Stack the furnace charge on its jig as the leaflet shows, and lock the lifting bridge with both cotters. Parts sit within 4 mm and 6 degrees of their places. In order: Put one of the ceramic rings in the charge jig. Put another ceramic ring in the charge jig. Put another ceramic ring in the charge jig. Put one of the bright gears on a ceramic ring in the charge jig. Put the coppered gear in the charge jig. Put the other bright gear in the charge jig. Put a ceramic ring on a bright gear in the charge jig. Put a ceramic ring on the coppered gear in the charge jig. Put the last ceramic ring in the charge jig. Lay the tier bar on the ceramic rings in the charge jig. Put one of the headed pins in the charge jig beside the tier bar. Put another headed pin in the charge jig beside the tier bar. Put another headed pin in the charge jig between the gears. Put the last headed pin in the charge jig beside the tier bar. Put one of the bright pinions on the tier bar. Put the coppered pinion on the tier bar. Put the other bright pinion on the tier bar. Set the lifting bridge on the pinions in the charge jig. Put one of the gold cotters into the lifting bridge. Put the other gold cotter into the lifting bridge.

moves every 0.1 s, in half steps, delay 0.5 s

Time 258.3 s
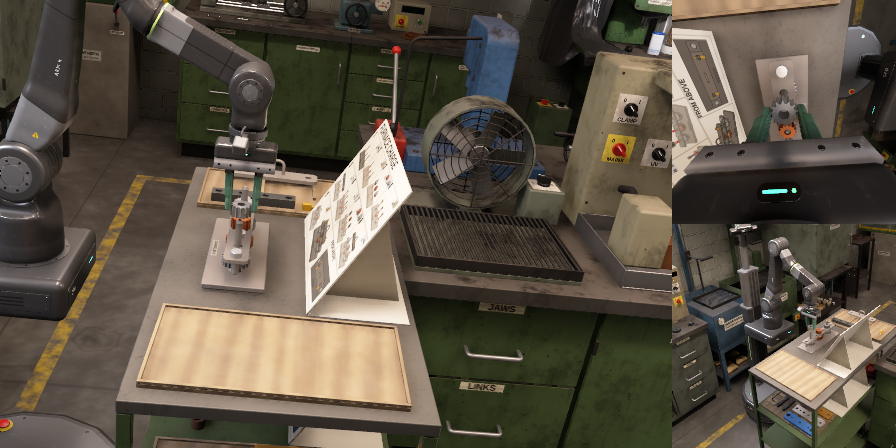C523 R474644586500600500400500495038e397536601

R498510499
R498514499
R496514499
R497516501
R497518501
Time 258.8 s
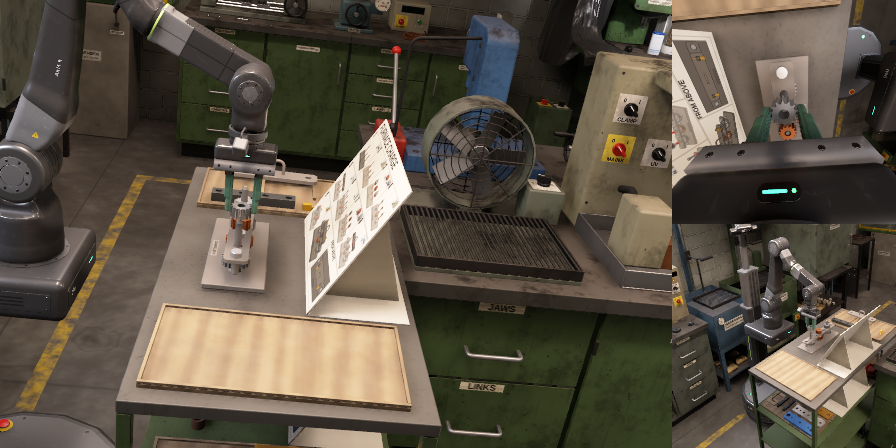C523 R474644586500600500400500495038e397536601

R498524499
R500530500
R498532499
R498530499
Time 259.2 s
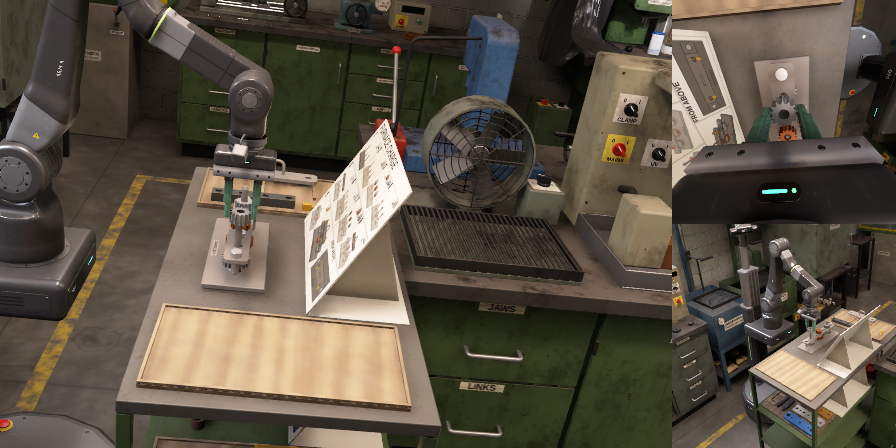C523 R474648586500600500400500495038e399537601

R498524499
R498518499
R498512499
R499508497
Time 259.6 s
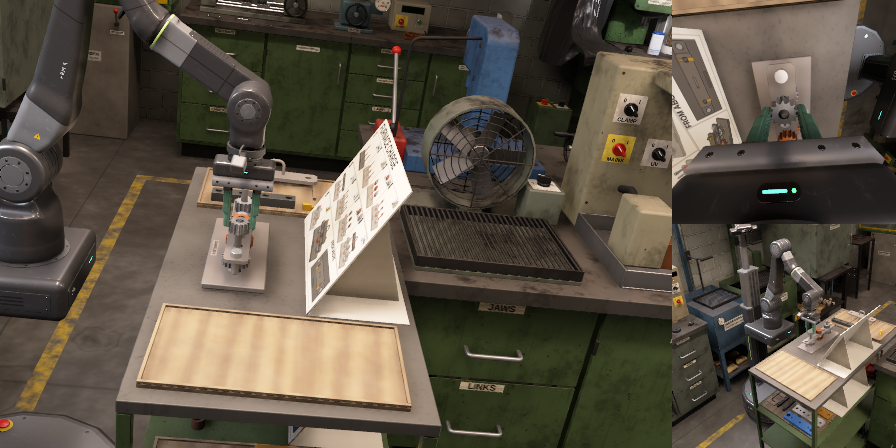C523 R474654586500600500400500495038e403538601

hold
hold
hold
R497502497500500500518
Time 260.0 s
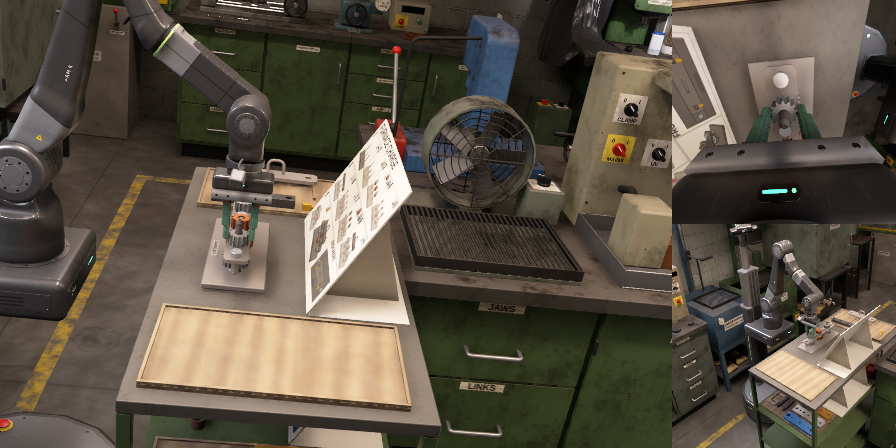C523 R474659586500600500400500495038e406539601

hold
hold
hold
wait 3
R499492502
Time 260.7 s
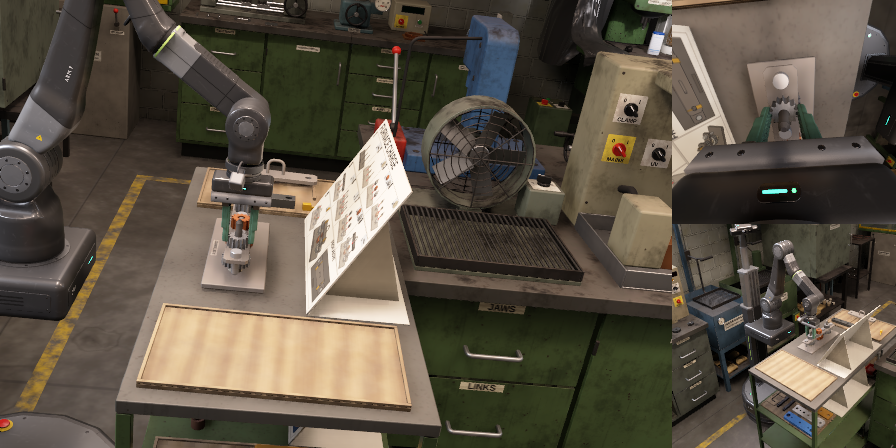C523 R474660586500600500400500495038e406539601

R499486502
R497476501
R497464501
R496452505
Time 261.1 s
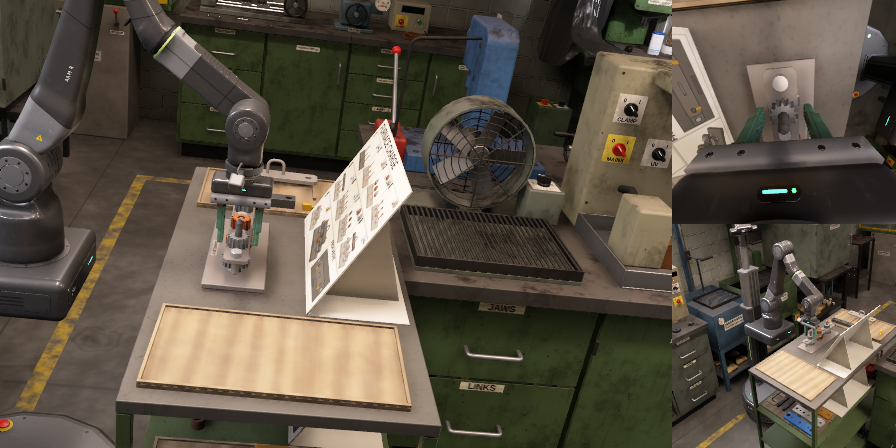C523 R474660585500600500400500495056e407540601

R497448509
R498452512
R498460510
R499472508
